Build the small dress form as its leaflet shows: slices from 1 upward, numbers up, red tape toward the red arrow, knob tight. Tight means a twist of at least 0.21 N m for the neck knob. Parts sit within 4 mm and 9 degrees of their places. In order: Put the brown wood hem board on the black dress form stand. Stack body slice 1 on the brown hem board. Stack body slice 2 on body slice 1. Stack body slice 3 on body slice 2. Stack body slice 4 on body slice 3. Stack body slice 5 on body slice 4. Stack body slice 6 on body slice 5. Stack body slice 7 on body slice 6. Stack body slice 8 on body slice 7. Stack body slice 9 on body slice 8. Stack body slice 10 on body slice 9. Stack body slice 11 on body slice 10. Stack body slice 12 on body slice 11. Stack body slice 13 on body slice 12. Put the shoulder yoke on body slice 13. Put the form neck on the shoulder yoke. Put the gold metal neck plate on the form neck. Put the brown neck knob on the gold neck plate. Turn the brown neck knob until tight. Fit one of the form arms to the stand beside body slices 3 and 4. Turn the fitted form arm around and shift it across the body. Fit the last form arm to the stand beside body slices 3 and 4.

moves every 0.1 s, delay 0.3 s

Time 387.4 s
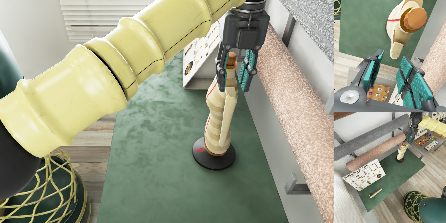C542 R534584375500600497600500501039e447561301

R462499537
R467503543
R472506545501500501500
R477509548
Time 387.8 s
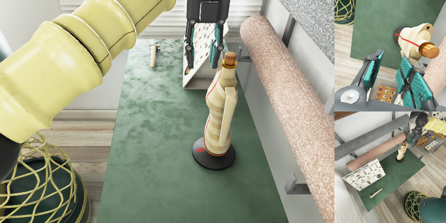C542 R517578386501600496600499501039e443557300

R480510550
R483511551501501500500
R484513550
R487513550e515489529
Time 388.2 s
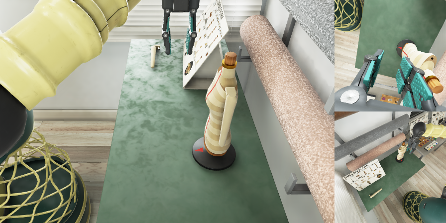C542 R506580405500600496600500501039e445551306

R488514551
R489515552
R489515552502500500500
R490515552
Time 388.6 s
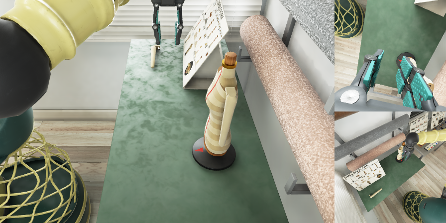C542 R499585427500600496600500500039e450544318

R491516552
R492517552
R492518552
R492519551
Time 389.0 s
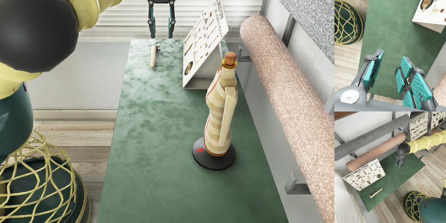C542 R495592448500600497600500500039e456538334

R493520550
R492521550502500500500
R492522550
R492523549
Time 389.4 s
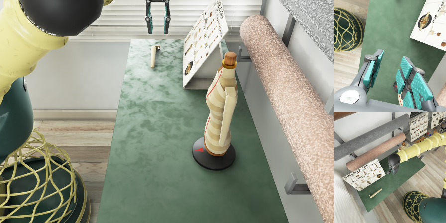C542 R492599470500600497600500500039e461535353

R491524548
R492526547
R492528546
R492530545
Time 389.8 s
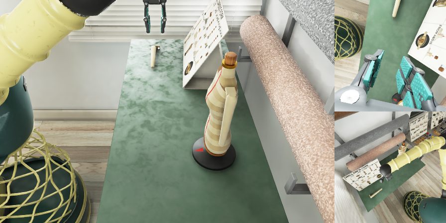C542 R489609491500600498600500500039e466535372

R492532544
R494535542502500500500
R496538539
R496543534
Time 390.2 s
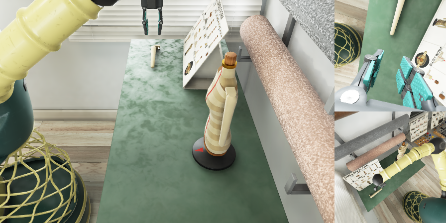C542 R485620510500600498600500500039e469538392

R496545530
R497545524
R498541519
R499534515
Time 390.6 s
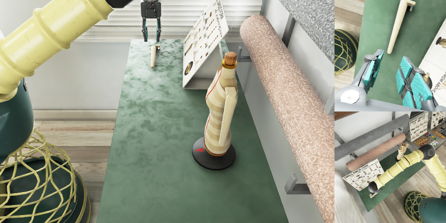C542 R483637526500600499600500500039e472546409

R499525511
R499516507
R499509503
R500504501
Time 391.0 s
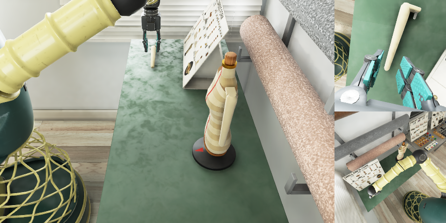C542 R483653533500600499600500500039e474555420

hold
hold
R500505500
R500512500
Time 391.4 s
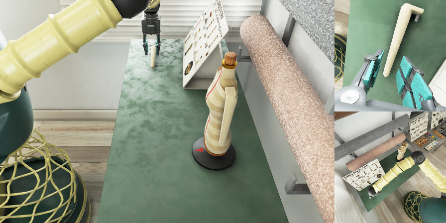C542 R482657535500600500600500500039e475557422

R501520500
R501523499
R500520499500499500500e502507504
R500515499
R500509500
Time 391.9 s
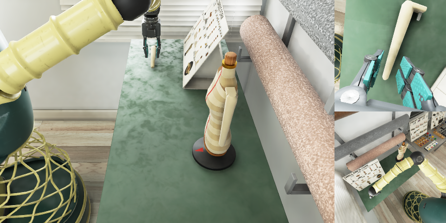C542 R483661535500600500600500500039e476560423

R501506500
hold
hold
hold
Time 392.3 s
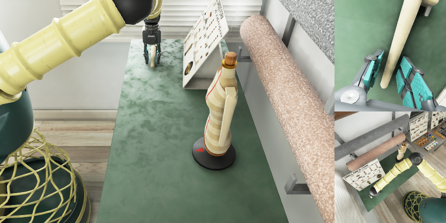C542 R483668534500600500600500501039e477562424

R500500500500500500471
hold
hold
hold
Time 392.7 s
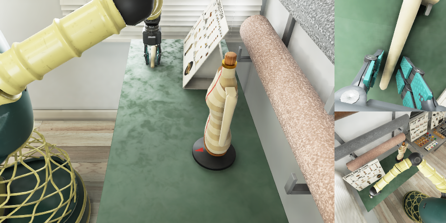C542 R483669534500600500600500501038e477563424

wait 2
R499494500
R499487500
R500480500
R501475500501501500500
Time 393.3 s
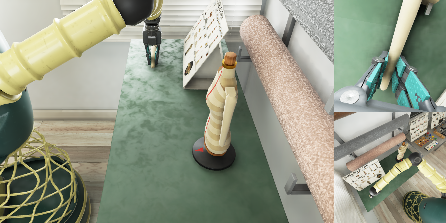C542 R483669534500600500600500501019e477563424

R501469497503503500500
R501466491505506500500
R501468483509509500500
R502473476512512499500
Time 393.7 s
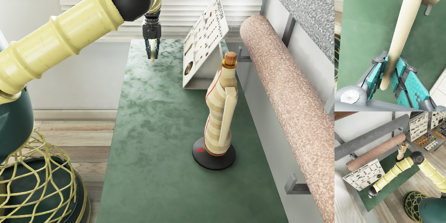C542 R483660534500600501600500500019e476559422

R503477471513513499500
R504479468513513498500e494478446
R504483467513513497500e490477447
R504485466512513497500e488479449
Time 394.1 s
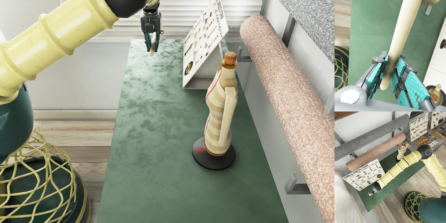C542 R484647526503599515599499485019e475551407

R505486465512513497500
R505485465512513496500
R505485465511513495500
R506485466511514494500
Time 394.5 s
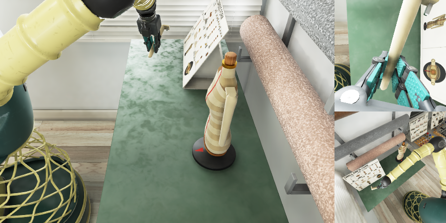C542 R486640512512594533594500466019e471541385

R508487466511514493500
R509488466510513492500
R510488466510513492500
R512489466510514492500e489501463
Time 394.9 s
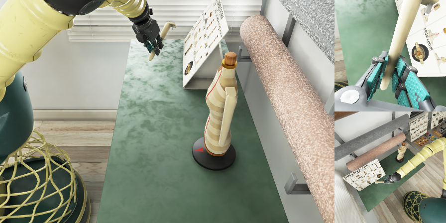C542 R488634497527585545585501448019e462532366

R514490466509514492500
R517491466509514491500
R518492467509514490500
R520493468508514489500
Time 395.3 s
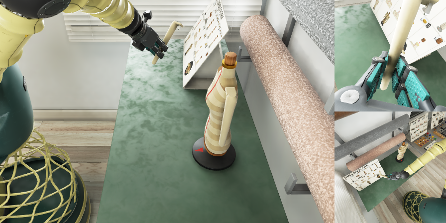C542 R493629482546573550573500432019e453527351

R522495469508513489500
R523496469507514489500
R525496469506514488500
R527497471506514487500
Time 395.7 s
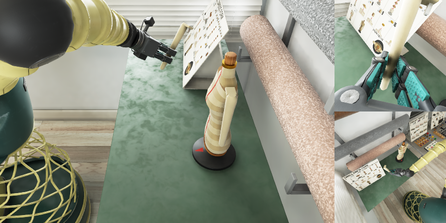C542 R501625467565559548559500419019e454537334

R527498472506514487500
R527499472505514487500
R526498470504514487500
R526498470503514487500
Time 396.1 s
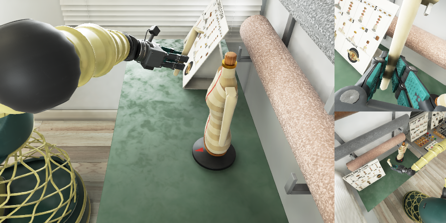C542 R512624454583542538542500409019e457547324

R525499469502514487500
R524500468502515487500
R522499467501514487500
R520499467501512489500
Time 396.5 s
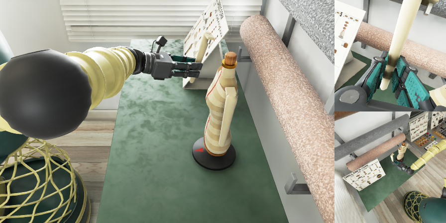C542 R523623441595523523523500403019e460555321

R517500469500509492500e500509493
R513502472500506494500e497508490
R508502477500504497500
R505502482
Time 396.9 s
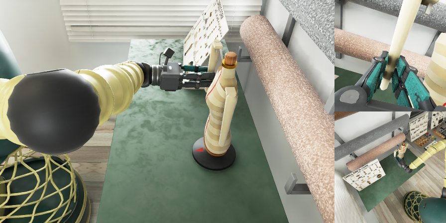C542 R532622427600506506506501400019e462561319

R503501488
R502501493
hold
hold
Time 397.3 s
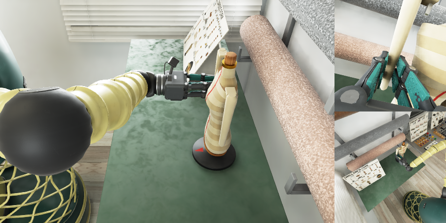C542 R535623418600503501501501400019e460564313

hold
R500500500
R500500498
R500501497
R499501498
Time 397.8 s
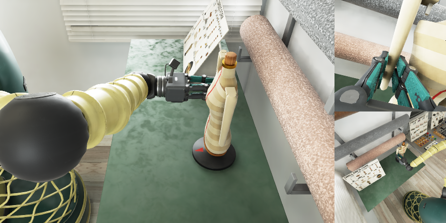C542 R535624417600503501501500400019e459565311

R500502499
R500502500
R500502500
R499502500
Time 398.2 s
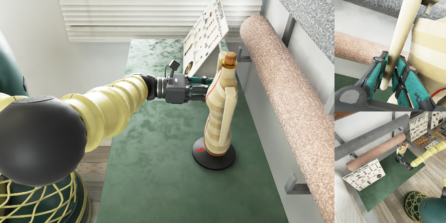C542 R535624416600503501501500400019e458566310

R499502500
hold
R500501501
R500501501
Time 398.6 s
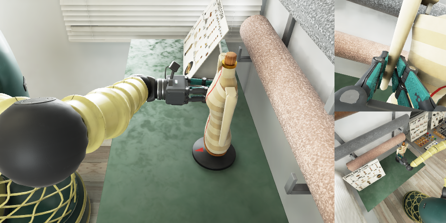C542 R535625415600503501501500400019e459567310

R500501501
R499502500
R499503500
R500503500
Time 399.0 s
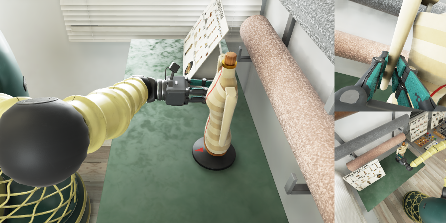C542 R535626415600503501501500400019e459567311

R500503500
R500503500
R499503501
R500503501
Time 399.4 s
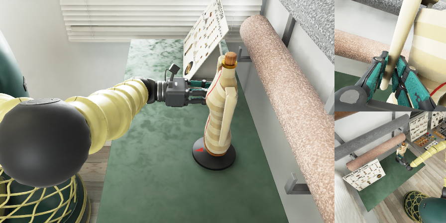C542 R535627415600503501501500400019e460567311

R500503501
R500502500
R499501500
R499501500
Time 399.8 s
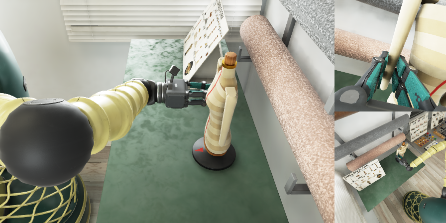C542 R535629415600503501501500400019e460568311

hold
hold
R500501501
hold
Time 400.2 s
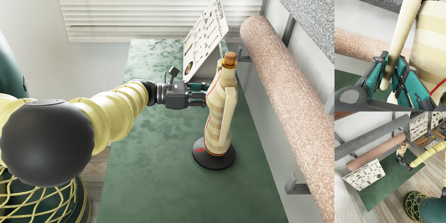C542 R535630415600503501501500400019e460568312

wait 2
R500501500500500500515
R500501500500500500508
hold
R499499501
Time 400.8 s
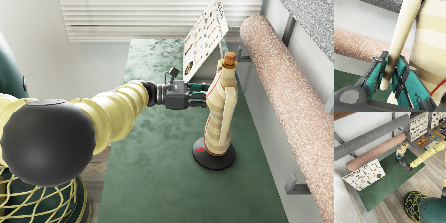C542 R535630415600502501501500400019e461568312

hold
hold
hold
hold
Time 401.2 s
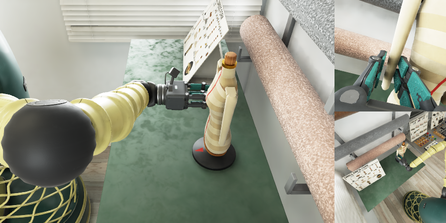C542 R535630415600502501501501400027e461569312

R497500500
R494500500
R491499500
R487499500
R482500500
R479500500
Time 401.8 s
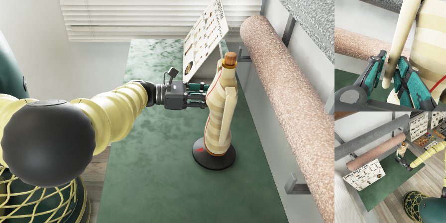C542 R534630415600503501501501400027e461569312

R476499500
R474499500
R475500500e499497501
R478500500e500497502
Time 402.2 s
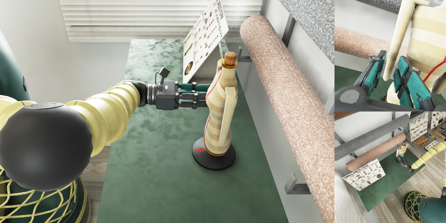C542 R527630415600503501501501400027e460569310

R487500500
hold
R500500501
hold
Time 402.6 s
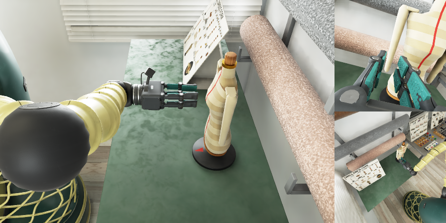C542 R517630415600503501501501400027e459568310

R499499501500500500540
R496495504500502502540
R492488509500504504540
R487481515500506507533
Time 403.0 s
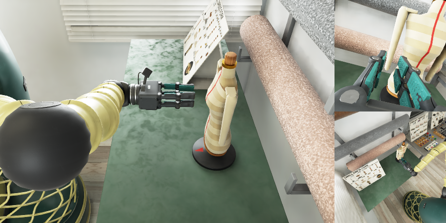C542 R515630415600502501501501400027e459568310

R483476517500508509500
R480472520500509511500
R479469523501510512500
R478467525502511512500e499464537
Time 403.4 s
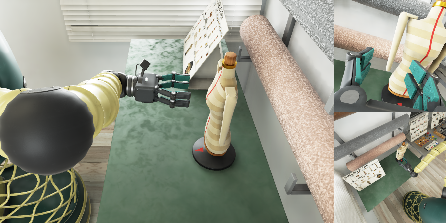C542 R512625418600508496496501400083e461564315

R477467525502511512500e488449542
R477466524503511512500e474435545
R477466523503511512500e465434543
R480471520503510510500e472454532
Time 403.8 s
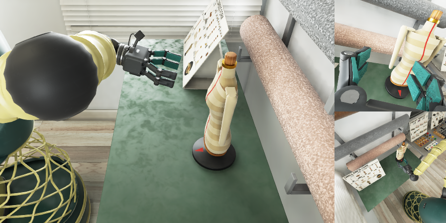C542 R504613428595525482482500402085e461550328

R485478515503508508500e485477519
R491485510502505506500
R494490507501503504500
R496495504501502502500
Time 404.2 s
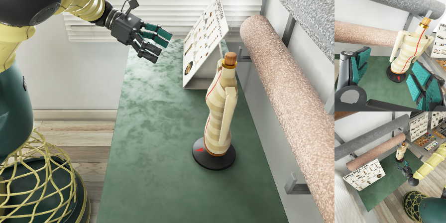C542 R494599437586540470467500406085e450526345

hold
hold
hold
hold
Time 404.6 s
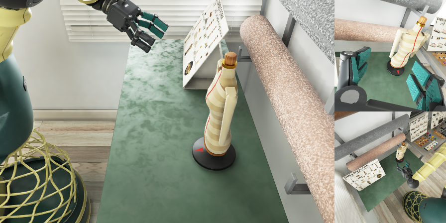C542 R491595441582547466461500408085e448523349

hold
hold
hold
hold
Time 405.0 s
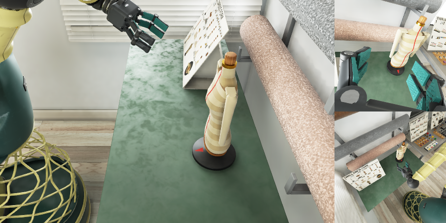C542 R491595440581547466461500408085e448523348

hold
hold
hold
hold
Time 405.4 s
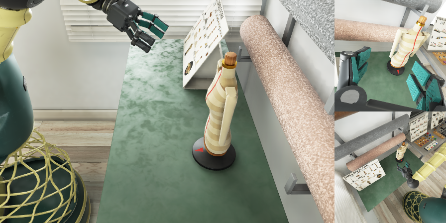C542 R491595440581547466461500408085e448523348

done
